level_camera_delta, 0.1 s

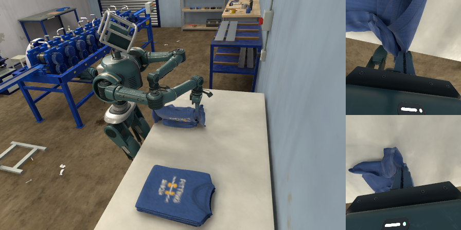R 101 820 1191, -1 100 0, -27 0 -96, 3. L -166 822 1265, 0 100 -2, -28 -2 -96, 4. Base. Camera 1817, -4 58 81, 100 7 0

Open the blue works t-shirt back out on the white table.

R501500500500500500497 L500500500500500500496 B500467500
